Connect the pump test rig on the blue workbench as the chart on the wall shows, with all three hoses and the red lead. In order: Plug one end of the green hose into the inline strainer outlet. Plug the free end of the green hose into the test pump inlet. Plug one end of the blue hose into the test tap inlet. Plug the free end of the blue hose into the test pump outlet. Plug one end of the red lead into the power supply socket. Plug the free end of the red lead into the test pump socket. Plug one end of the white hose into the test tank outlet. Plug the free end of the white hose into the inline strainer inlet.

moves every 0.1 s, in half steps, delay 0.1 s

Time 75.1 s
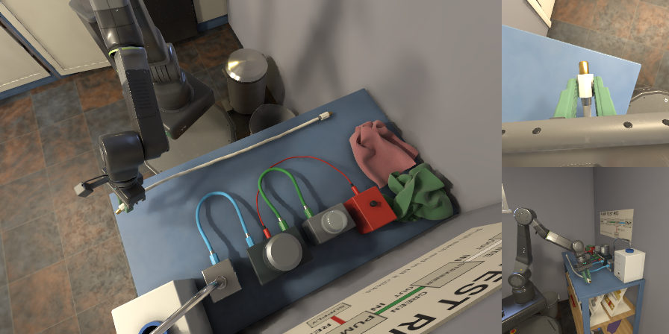C568 R418681290472591469425500567020e432577385

R529498453500464500500
R529498451500462500500
R529498451500462500500
R529498453500464500500
R528498455500464500500
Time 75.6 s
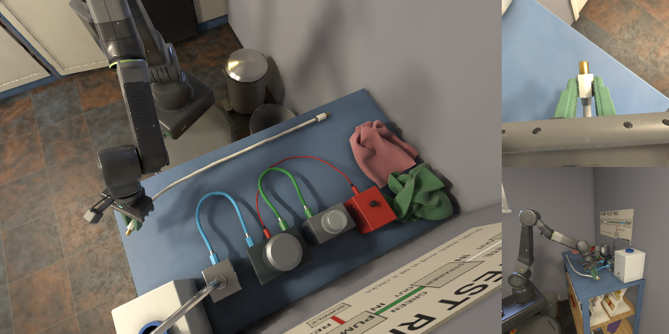C568 R427680276485591461406500534020e434580377

R527498459498464498500
R527498461498462498500
R527498459500462500500
R528498457500464500500
R528498457500464500500
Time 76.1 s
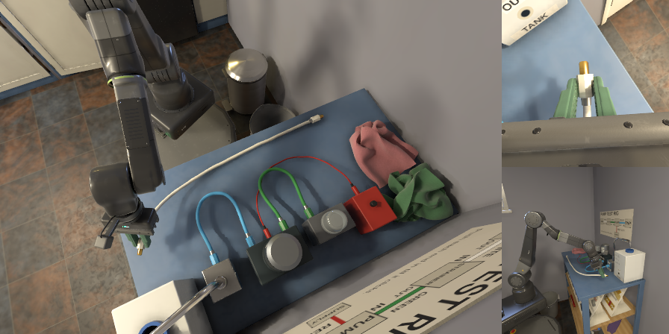C568 R434681264500591458400500500020e435583370

R529496459500462500500
R529496459500462500500
R530504457498464500500
R529516459500466500500
R526522467500470500500
